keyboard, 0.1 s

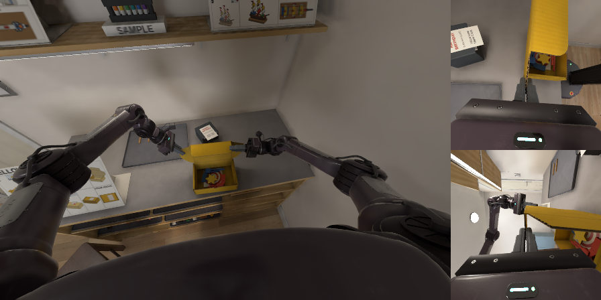R 31 583 421, -100 -1 -4, -1 99 11, 3. L -217 625 430, 54 84 1, 14 -8 -99, 3. Base. Head -9 54. Camera 1605, 0 82 58, 100 0 0

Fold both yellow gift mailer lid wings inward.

R> f2 w1 i3 L> z2
